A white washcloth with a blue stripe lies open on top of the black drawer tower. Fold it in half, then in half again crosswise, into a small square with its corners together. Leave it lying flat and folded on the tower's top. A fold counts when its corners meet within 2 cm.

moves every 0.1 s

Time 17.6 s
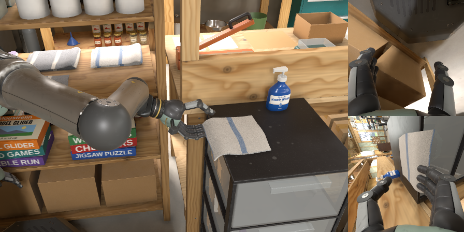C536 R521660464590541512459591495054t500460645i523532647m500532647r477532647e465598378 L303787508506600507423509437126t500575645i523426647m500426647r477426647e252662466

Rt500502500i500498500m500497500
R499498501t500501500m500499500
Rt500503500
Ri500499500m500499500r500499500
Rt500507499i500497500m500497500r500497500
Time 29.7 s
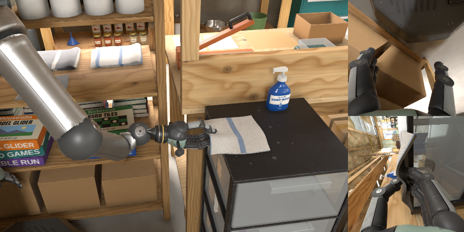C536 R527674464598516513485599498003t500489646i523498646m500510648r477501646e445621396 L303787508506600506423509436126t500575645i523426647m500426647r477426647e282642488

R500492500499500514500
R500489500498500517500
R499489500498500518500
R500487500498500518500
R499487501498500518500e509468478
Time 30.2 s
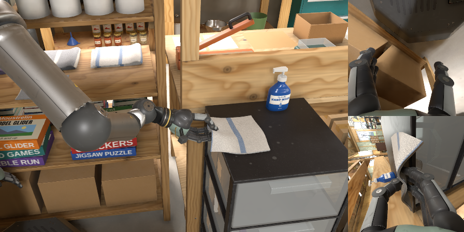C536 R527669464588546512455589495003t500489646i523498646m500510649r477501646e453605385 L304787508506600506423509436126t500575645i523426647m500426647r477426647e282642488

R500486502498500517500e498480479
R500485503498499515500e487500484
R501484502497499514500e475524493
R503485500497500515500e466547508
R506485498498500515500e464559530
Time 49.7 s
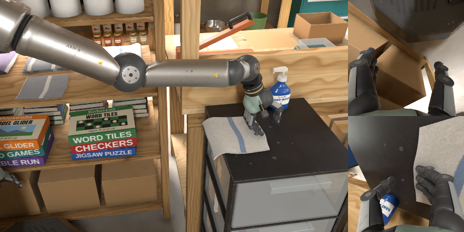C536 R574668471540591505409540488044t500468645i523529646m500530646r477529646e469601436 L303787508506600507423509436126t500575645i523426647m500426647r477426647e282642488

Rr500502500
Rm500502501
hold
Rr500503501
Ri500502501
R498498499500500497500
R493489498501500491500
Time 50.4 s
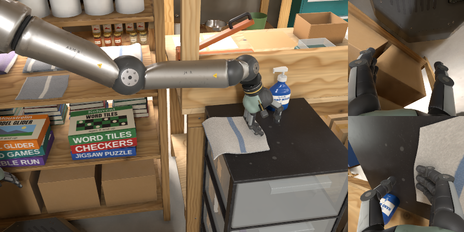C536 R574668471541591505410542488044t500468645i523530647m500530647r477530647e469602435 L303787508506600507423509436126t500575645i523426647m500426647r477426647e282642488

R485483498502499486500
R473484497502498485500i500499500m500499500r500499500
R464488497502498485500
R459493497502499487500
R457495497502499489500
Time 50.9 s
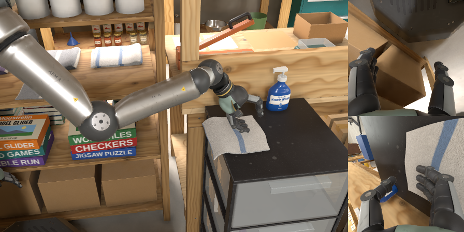C536 R558662469564576509424565489044t500468645i523530647m500530647r477531647e452621413 L303787508506600507423509436126t500575645i523426647m500426647r477426647e282642488

R456496496502499491500
R455497495501499491500
R454497495501499490500
R454498496502499489500
R459499497502499488500
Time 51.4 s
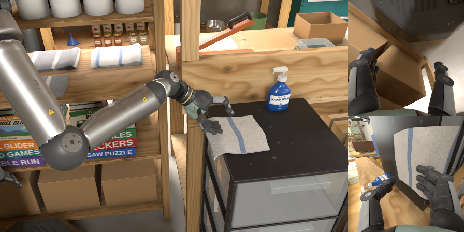C536 R534660466577563512438578490044t500468645i523530647m500530647r477531647e439620388 L303787508506600507423509437126t500575645i523426647m500426647r477426647e282642488

R466499497502499488500e511466467
R471501498502500487500e517470482
R475504498502500487500e516482497
R478507496502501486500e505502508
R481509497502501485500e492521515
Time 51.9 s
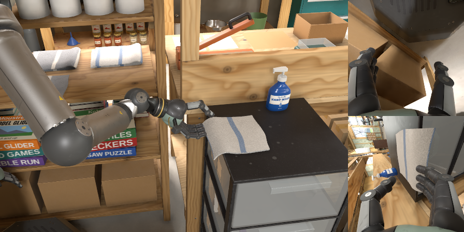C536 R521662465588546515455589493044t500468645i523530647m500530647r477531647e444609379 L303787508506600507423509436126t500575645i523426647m500426647r477426647e282642488

R482516497502502483500
R485523498503503481500
R492532500503503481500
R500535502502503484500
R513523503501503491500
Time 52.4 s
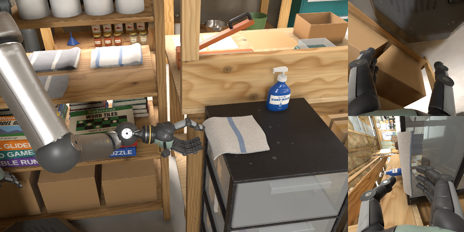C536 R517677465598514511486599499044t500468645i523530647m500530647r477531647e432628394 L303787508506600507423509436126t500575645i523426647m500426647r477426647e282642488

R522509504500502497500
R524501503
R519498502t500502500i500497500m500496500r500497500
R510496500t500505500i500494499m500494499r500494499
R502495500m500494499
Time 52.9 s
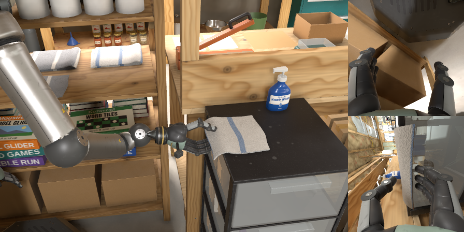C536 R527677466599513510487599499038t500471645i523527647m500526647r477527647e434630400 L303787508506600507423509437126t500575645i523426647m500426647r477426647e282642488

R498496500t500505500i500494500m500494500r500494500
R498496500t500505500i500496500m500495500r500495500
R499496500t500505500i500496500m500495500r500496500
R500496499t500505500i500495500m500495500r500495500
R499496499t500505500i500495500m500495500r500495500
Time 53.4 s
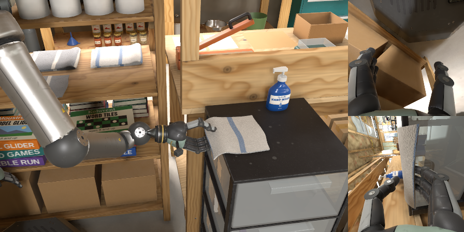C536 R527676466599513510487599499024t500477645i523520646m500519647r477520647e435629399 L303787508506600507423509437126t500575645i523426647m500426647r477426647e282642488

R499496500t500505500i500495500m500495500r500495500
Rt500505500i500495500m500495500r500495500
Rt500505500i500495500m500495500r500495500
Rt500505500i500495500m500495500r500495500
Rt500505500i500495500m500495500r500495500
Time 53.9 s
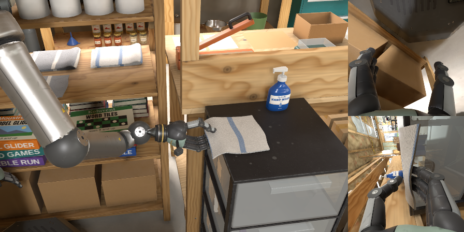C536 R527675466599513510487599499010t500484645i523513647m500512647r477513647e435629398 L303787508506600507423509437126t500575645i523426647m500426647r477426647e282642488

Rt500505500i500495500m500495500r500495500
Rt500505500i500495500m500495500r500495500
Rt500505500i500495500m500495500r500495500
Rt500505500i500495500m500494500r500495500
Rt500506500i500495500r500495500
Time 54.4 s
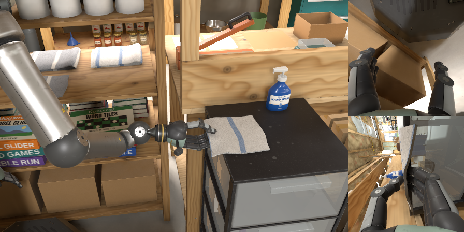C536 R527675466599513510487599499003t500487646i523506647m500508648r477506647e435629398 L303787508506600507423509437126t500575645i523426647m500426647r477426647e282642488

Rt500507499i500495500m500492499r500494500
Rt500502499i500495500m500497499r500494500
Rt500507497i500498499m500493497r500498499
Rt500512495i500497498m500491496r500496498
Rt500516494i500496498m500489496r500496497
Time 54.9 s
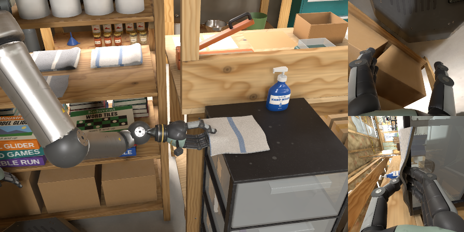C536 R527675466599513510487599499003t500488647i523501646m500508649r477502647e435629398 L303787508506600507423509437126t500575645i523426647m500426647r477426647e282642488

hold
Ri500497499
Rr500496498
Rm500488495
R499498500500500502500
R500494499499500509500t500514493
R500490499499500515500
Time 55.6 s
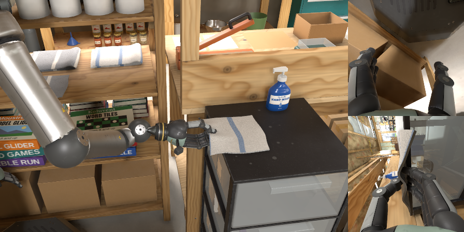C536 R527675466598519510481598498003t500489647i523499645m500509649r477502646e436627396 L303787508506600507423509437126t500575645i523426647m500426647r477426647e282642488

R499488500498500517500
R499487500498500518500
R500486501498500518500
R500485501498500518500
R501483502498500518500
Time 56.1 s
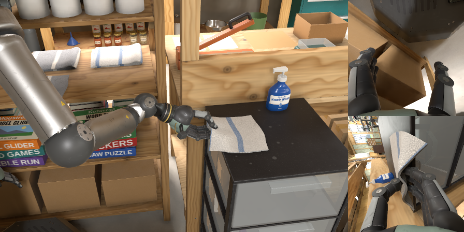C536 R527669466588547509453588495003t500490646i523499645m500510649r477502646e443615385 L303787508506600507423509436126t500575645i523426647m500426647r477426647e282642488

R502481502498500518500e475521502
R504480501498500518500e460546526
R505482498498500518500
R508484499498500518500
R511488500498500518500
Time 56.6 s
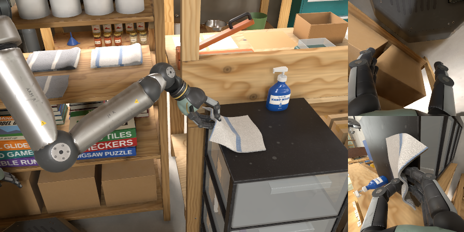C536 R530659466566575506425566493003t500490646i523499645m500510649r477502646e428634403 L303787508506600507423509437126t500575645i523426647m500426647r477426647e282642487

R516489503498500518500
R521490503498500518500
R525492503498500517500
R523494503499500514500
R513495501499500507500t500512495
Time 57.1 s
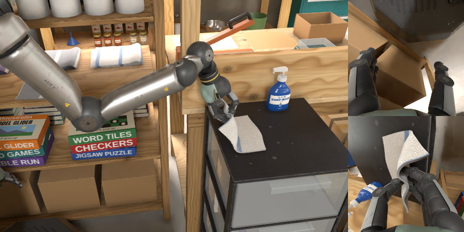C536 R540656467541591504409541491002t500491645i523499645m500511650r477502646e441631437 L303787508506600507423509437126t500575645i523426647m500426647r477426647e282642487

hold
hold
hold
hold
hold
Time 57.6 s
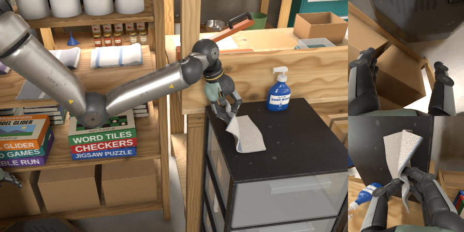C536 R542656467537593504408537490002t500491645i523499645m500511650r477502646e443630438 L303787508506600507423509436126t500575645i523426647m500426647r477426647e282642487

hold
hold
hold
hold
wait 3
R489500498501499494500
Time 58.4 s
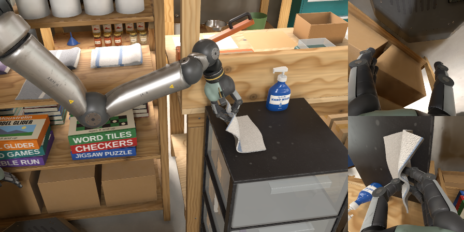C536 R542656467537593504408538491002t500491645i523499645m500511650r477502646e443630438 L303787508506600507423509436126t500575645i523426647m500426647r477426647e282642487

R479502496502499487500
R475503495502499484500
R477503496502499483500
R481506497502499483500
R484509498502499483500 L500500500
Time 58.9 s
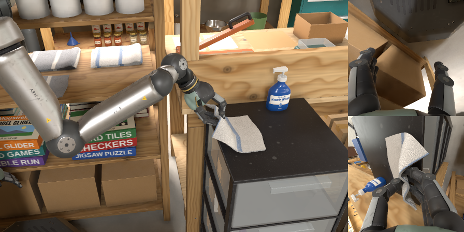C536 R532658466562578507422562491002t500491646i523499645m500511650r477502646e428636411 L303787508506600507423509437126t500575645i523426647m500426647r477426647e282642487

R487511500503499483500
R488512501503499483500
R489512500502500483500
R491511499502500483500
R493512497502500483500
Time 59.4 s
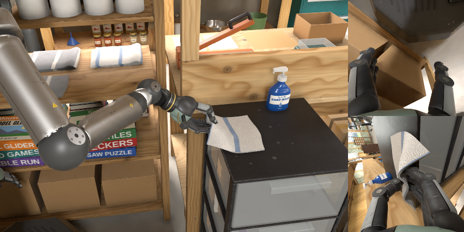C536 R526664466582556510445583493002t500490646i523499645m500510649r477502646e443612381 L303787508506600507423509436126t500575645i523426647m500426647r477426647e282642488

R495512497502500482500
R496512497502500482500
R496512498502501482500
R499513500502501482500
R504514501502500483500
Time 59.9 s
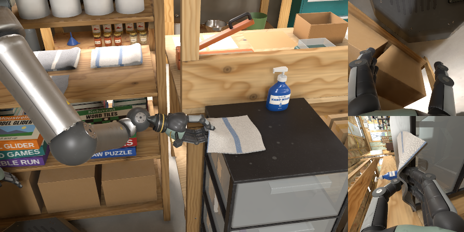C536 R525671465596527511474596497002t500490646i523499645m500510649r477502646e443620391 L303787508506600507423509437126t500575645i523426647m500426647r477426647e282642487

R504510501502500489500
R500504501501500496500
hold
hold
hold
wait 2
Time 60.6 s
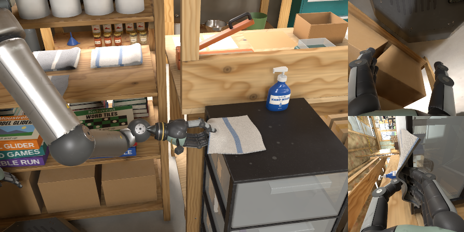C536 R527674465598517512483599498002t500490646i523499645m500510649r477501646e440624395 L303787508506600507423509436126t500575645i523426647m500426647r477426647e282642487

R497497499499500507500
R495495499498499514500
R496493499497499517500
R496494499497499518500
R498494500498499518500
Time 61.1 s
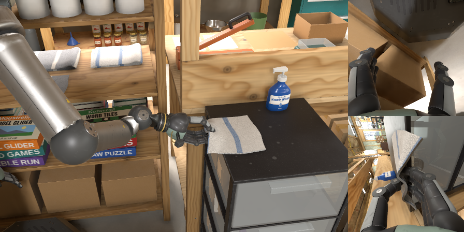C536 R525673465591540512461592494002t500490646i523499645m500510649r477502646e445614386 L303787508506600507423509437126t500575645i523426647m500426647r477426647e282642488

R499494501498500518500
R500493502498500518500e494493485
R500493502498500518500e476517494
R500493500497500518500e463539510
R501493499497500518500e459553532
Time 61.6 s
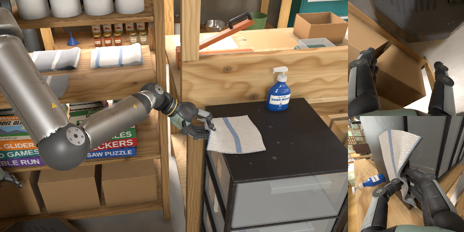C536 R525670466576564510436577492002t500490646i523499645m500510649r477502646e439617383 L303787508506600507423509436126t500575645i523426647m500426647r477426647e282642488

R503493499497500518500e465555554
R503494499497500518500e477546573
R504493501498499518500e492532585
R504493503498499517500e503517587
R502495503498499511500e506505558
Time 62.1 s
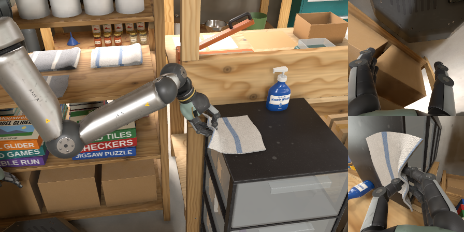C536 R527667465551586507415552489002t500491645i523499645m500511650r477502646e429638420 L303787508506600507423509437126t500575645i523426647m500426647r477426647e282642488

Re505499525
hold
R499497499
R499498500500500500500
hold
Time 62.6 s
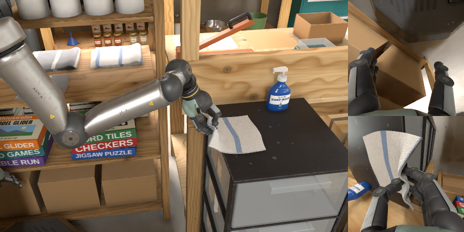C536 R528667465545589506412545488002t500491645i523499645m500511650r477502646e430638426 L303787508506600507423509436126t500575645i523426647m500426647r477426647e282642487

hold
R499498500t500505497i500505501m500493496r500502500
R499498500t500490499i500519502m500507497r500516501
Rt500479500i500527501m500515497r500521500
Rt500476500i500521500m500518498r500525500
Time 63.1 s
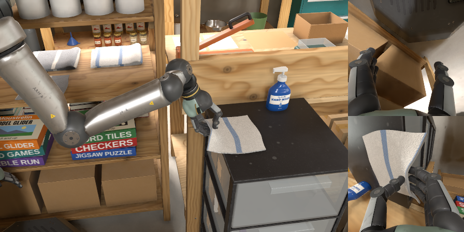C536 R528667465545589506412545488013t500485645i523514647m500515647r477513647e430638426 L303787508506600507423509437126t500575645i523426647m500426647r477426647e282642488

Rt500482500i500516500m500515499r500517500
Rt500491500m500508500
Ri500505500
hold
R497494499
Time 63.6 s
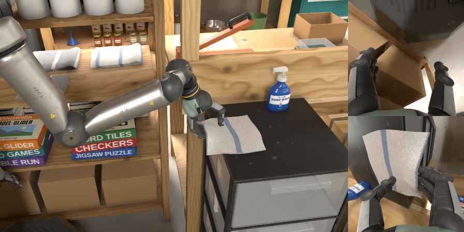C536 R528667466545589506412545488044t500468645i523529647m500530647r477530647e430638426 L303787508506600507423509437126t500575645i523426647m500426647r477426647e282642488

R495488499
R496483500
R499481501
R508482502500500499500
R517487502500500498500
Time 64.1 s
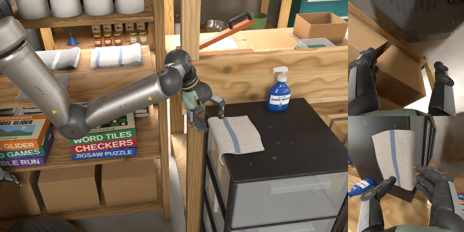C536 R528659466545589506412546488044t500468645i523530647m500530647r477530647e430637435 L303787508506600507423509436126t500575645i523426647m500426647r477426647e282642488

R523492502500500498500
R525496502500500497500
R525501502501500496500
R523507502501500496500
R519512502501500497500
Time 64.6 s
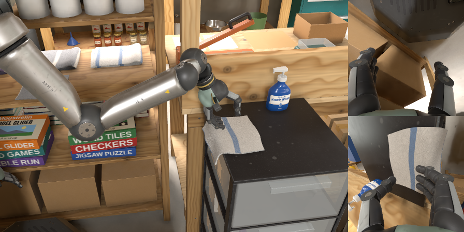C536 R542658467550586507415551488044t500468645i523530647m500530647r477530647e442631424 L303787508506600507423509436126t500575645i523426647m500426647r477426647e282642488

R514516501501500497500
R507517501
R501515500500500499500
R498509500
hold
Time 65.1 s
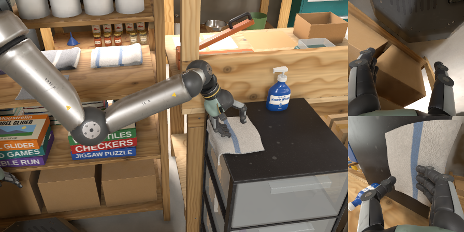C536 R546667468552585507416552488044t500468645i523530647m500530647r477530647e445628416 L303787508506600507423509436126t500575645i523426647m500426647r477426647e282642488

hold
hold
hold
R500500500
R501502500
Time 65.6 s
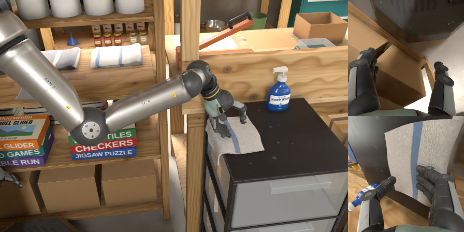C536 R546667468552585507416553488044t500468645i523530647m500530647r477530647e445628416 L303787508506600507423509437126t500575645i523426647m500426647r477426647e282642488

R502503500501500499500
R504503500
R506503500500499500500
R507503501
R508502501i500501500
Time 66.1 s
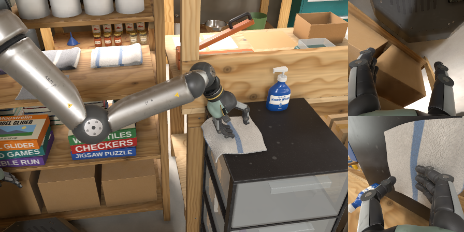C536 R549668468552585508416553488043t500468645i523529646m500529646r477529646e447626416 L303787508506600507423509436126t500575645i523426647m500426647r477426647e282642488

R509502501500499500500i500502501
R506502500m500502501
R502502500r500502501
hold
Ri500503501m500503500r500503501
hold
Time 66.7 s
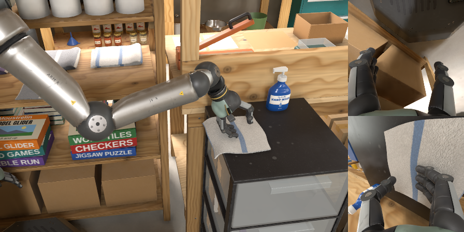C536 R552668469552585508416553487043t500468645i523529647m500529647r477529647e449624417 L303787508506600507423509437126t500575645i523426647m500426647r477426647e282642488

R497498499500500497500m500503500
R493489499501500492500
R486483497502499487500
R474483496502499484500i500500499m500500501r500500499
R464488495503499483500i500499499m500499500
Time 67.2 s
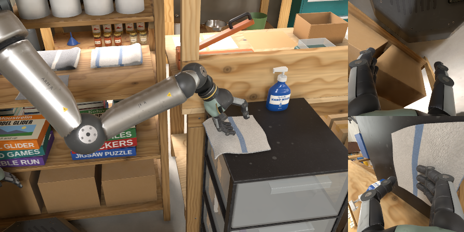C536 R549663468563577510424564487045t500468645i523531647m500531647r477531647e443626403 L304787508506600507423509437126t500575645i523426647m500426647r477426647e282642487

R459492496503499483500r500499500e482481439
R461495496503499484500r500499500e496468445
R466498497502499486500e511459457
R470499497502499487500
R473502497502500487500
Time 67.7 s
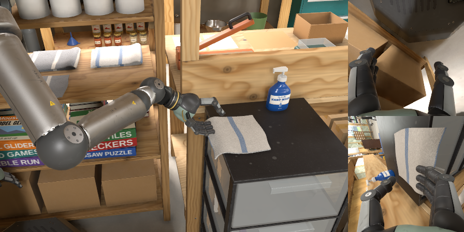C536 R529660466581557514444582490044t500468645i523530646m500530647r477530647e443610378 L303787508506600507423509436126t500575645i523426647m500426647r477426647e282642488

R476507496502501487500e507497504
R479509495502501486500e493518511
R480515496503502485500
R484523497503503483500
R491530499502504483500
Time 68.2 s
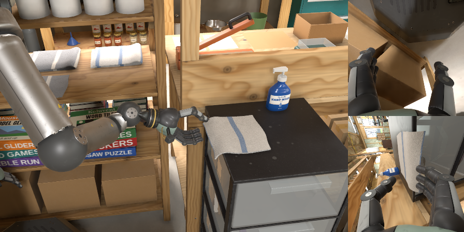C536 R517667464594531515469595496044t500468645i523530646m500530647r477530647e438618384 L303787508506600507423509437126t500575645i523426647m500426647r477426647e282642488

R498535501501504484500
R509526503501503488500
R518512504501502493500
R522501503
R520498502t500501500i500499500m500499500r500499500
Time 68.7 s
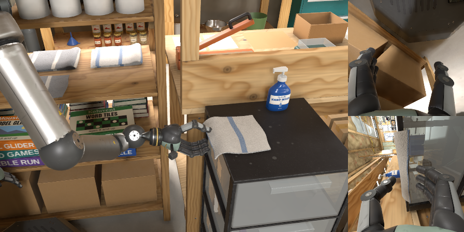C536 R524678465599513510487599498044t500468645i523530646m500530647r477530647e433630398 L303787508506600507423509436126t500575645i523426647m500426647r477426647e282642488

R512496501500500500500t500505500i500496500m500495500r500496500
R503496500i500495500r500495500
R499495500t500505500i500495500m500495500r500495500
R499495499t500505500i500495500m500495500r500495500
R499496499t500505500i500495500m500495500r500495500
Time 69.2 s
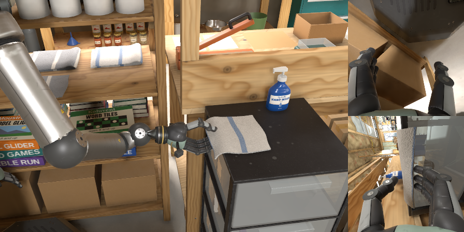C536 R527676465599513511487599498033t500474645i523525646m500525647r477524647e434629398 L303787508506600507423509436126t500575645i523426647m500426647r477426647e282642488

R499496500t500505500i500495500m500495500r500495500
R499496500t500505500i500495500m500495500r500495500
R499496500t500505500i500495500m500495500r500495500
Rt500505500i500495500m500495500r500495500
Rt500505500i500495500m500495500r500495500
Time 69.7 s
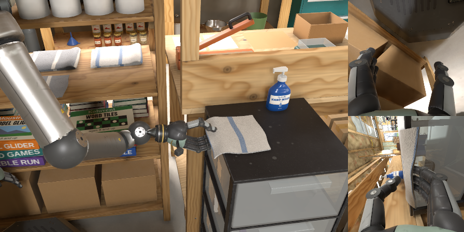C536 R527675465599514511487599498019t500480645i523518646m500517647r477517647e435628397 L303787508506600507423509437126t500575645i523426647m500426647r477426647e282642488

Rt500505500i500495500m500495500r500495500
Rt500505500i500495500m500495500r500495500
Rt500505500i500495500m500495500r500495500
Rt500505500i500495500m500495500r500495500
Rt500505500i500495500m500495500r500495500
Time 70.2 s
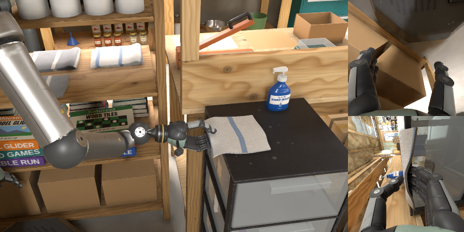C536 R527675465599514510487599498006t500487645i523511647m500511647r477510647e435628397 L303787508506600507423509437126t500575645i523426647m500426647r477426647e282642488

Rt500505500i500495500m500495500r500495500
Rt500506500i500495500m500494500r500495500
Rt500506499i500495500m500494499r500495500
Rt500503499i500495500m500497499r500495500
Ri500495500r500495500
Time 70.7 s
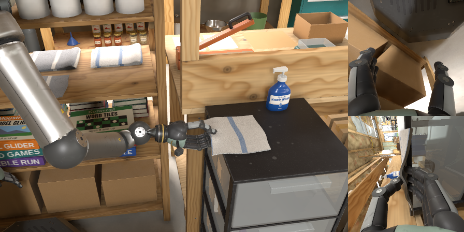C536 R527675465599514510487599498002t500489647i523504647m500509648r477504647e435628397 L303787508506600507423509437126t500575645i523426647m500426647r477426647e282642488

Rt500508497i500499499m500494498r500498499
Rt500512495i500498498m500492497r500498498
Rt500515494i500497498m500490497r500497498
Ri500497498m500490496r500497498
hold
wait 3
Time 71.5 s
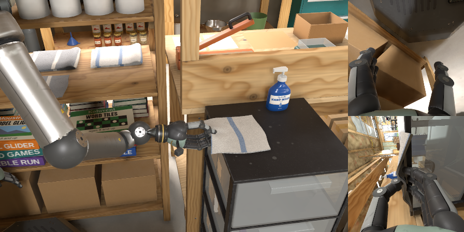C536 R527675465599514511487599498002t500491646i523500645m500510648r477500645e435628397 L303787508506600507423509437126t500575645i523426647m500426647r477426647e282642488

R499494499499500508500
R500490499499500515500
R500488500499499518500
R499489500498499519500
R500487501497500519500
